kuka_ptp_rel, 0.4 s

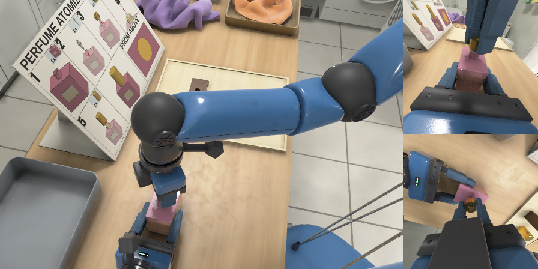R joints -34 37 65 0 -103 -5, 550 103 105, 0 0 -100, 64 -77 0, 27. L joints 15 27 40 72 -95 65, 551 121 44, 5 -97 -24, -100 -5 0, 56. Torso joints 758. Base. Camera 423 382 703, 13 -58 -80, -96 -29 5

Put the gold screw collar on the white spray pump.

R: PTP_REL {A1 0.14, A2 0.07, A3 -0.32, A4 0.01, A5 0.25, A6 -0.14}
R: GRIP(23.1)
L: GRIP(50.3)
